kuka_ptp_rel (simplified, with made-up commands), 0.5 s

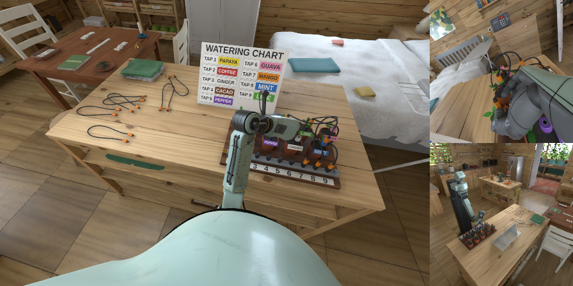R joints -2 20 121 -47 -93 105, 669 -143 950, 83 -17 -53, -24 -97 -8, 14, tips 22 33 129, 23 80 130, 8 52 89, -14 49 82. Torso joints 483. Base. Camera 102 19 1455, 59 15 -79, 25 -97 0

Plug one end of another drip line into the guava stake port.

PTP_REL {A1 -0.95, A2 -0.47, A3 5.70, A4 -1.10, A5 -3.93, A6 -3.52}
GRIP(14.1)
SET_ring({ring_x 1.1, ring_y 0.4, ring_z -1.7})
